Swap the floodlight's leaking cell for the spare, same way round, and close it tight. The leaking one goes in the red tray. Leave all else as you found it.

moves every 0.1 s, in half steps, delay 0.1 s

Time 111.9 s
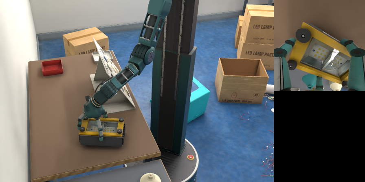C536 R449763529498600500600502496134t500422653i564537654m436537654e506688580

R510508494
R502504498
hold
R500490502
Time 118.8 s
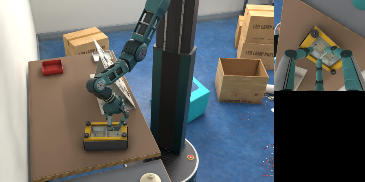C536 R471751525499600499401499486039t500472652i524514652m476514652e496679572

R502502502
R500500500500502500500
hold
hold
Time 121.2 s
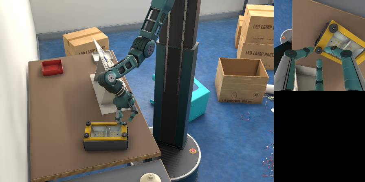C536 R482753537500600500400500498040t500472652i525514653m476514652e505682587

R500528498
R498518498
hold
hold
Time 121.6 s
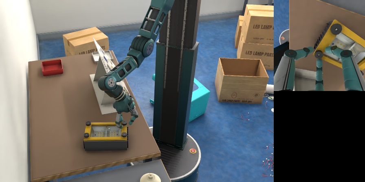C536 R482758536500600500400500498039t500472652i524514652m476514652e504680585

hold
hold
hold
R500500500
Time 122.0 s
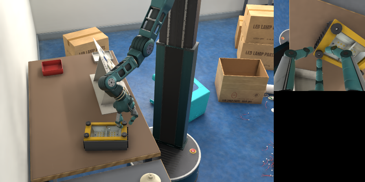C536 R482758537500600499400500498039t500472652i524514653m476514652e504680585

hold
hold
Rt500502500i497498500m502499500
Rt500504500i495497500m503498500
Rt500504500
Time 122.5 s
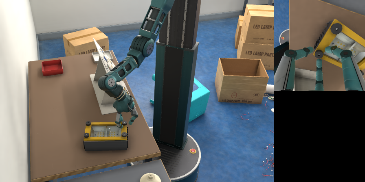C536 R482758537500600500400500498039t500472652i524514653m476514652e504680585

Rt500504500i495497499m503498500
Rt500504501i495497500m503498501
Rt500504500m503498500
Rt500505500i496498500m504498500
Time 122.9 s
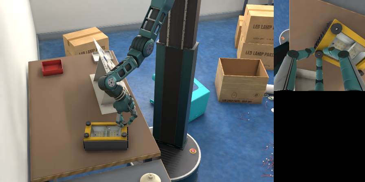C536 R482758537500600500400500498027t500477652i518510652m480512652e504680585

Rt500506500i495497500m505497500
R500500500502496500500t500500499i499500500
R500500500502480500500t500507497i491495496m508495496
R500502500500460500500t500519490i477487485m522487486
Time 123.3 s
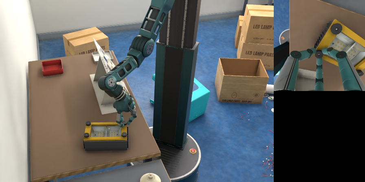C536 R482758537500600500400500497022t500480653i516509654m483510653e504680585

R500500500500430500500t500529483i466480472m533481474
R500498500500404500500t500530481i464479469m535480471
R500498500500392500500t500525486i470482477m529483479
R500496500500390500500t500524487i471483478m528484480
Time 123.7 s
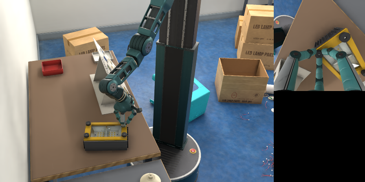C536 R482758537500600500412500452017t500482652i514508652m485509652e502673577

R498496500500390500500t500526484i468481474m531482476
R498498500500390502500t500529482i465479470m534480472
R498498500500390502500
R498498498500392502500
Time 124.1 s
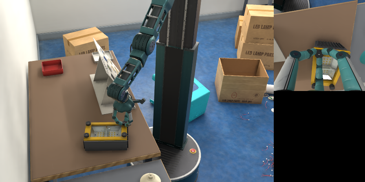C536 R482758537501600499473500404017t500482652i514508652m485509651e506671572

R498498498500390502500
R498498498500390502500
R498498498500390502500
R498498498500390502500
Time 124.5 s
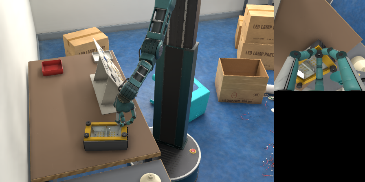C536 R482758537501600500549499413017t500483652i514508652m485509651e516681579

R498498498498390502500
R498498498498392500500
R498498498498390500500
R500498498498390500500
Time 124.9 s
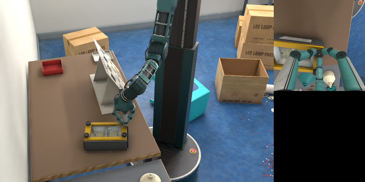C536 R482758537501600500597499474017t500483652i514508652m485509651e523690593

R500498498498390502500
R500498498498394502500
R500498498498408500500
R500500498498428500500
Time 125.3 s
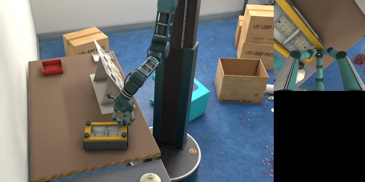C536 R482758537500600501587499550017t500483651i514508652m485509652e526695604

R500500498498458500500
hold
hold
hold
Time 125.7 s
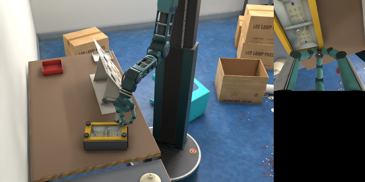C536 R482758537500600500564500576017t500483651i514508652m485509652e526695607

R500500498500502500500t500515492i480488487m519489488
R500500498500508500500t500499500i499500500m501500500
R500498498500524500500i501500500m499500500
R502498498502544500500t500499500i501500500m499500500
R502498498502570500500t500499499i500500499m499500499
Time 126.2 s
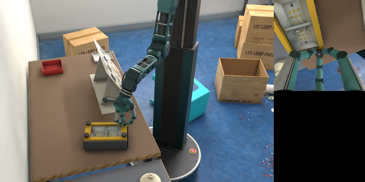C536 R482758537500600499570501572022t500481652i516509653m483510652e526695607

R502498500502594500500t500497500i500500499m499501499
R500498502502610500500t500492500i507504499m494504500
R500500502502616500500t500493501i508505499
R500502502502618500500t500495501m495503501
